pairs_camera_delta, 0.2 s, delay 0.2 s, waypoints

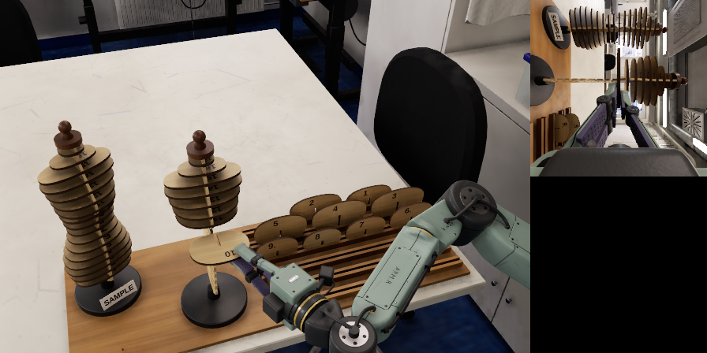R -36 135 953, -66 -46 59, 0 -78 -62, 4. Base. Camera 950, 0 -78 -62

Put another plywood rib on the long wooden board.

position x=+35 y=+12 z=+9 rotation rx=+0.1 ry=+0.2 rz=+0.2 grip=-4 | base forward=+0 left=+0 turn_left=+0.0
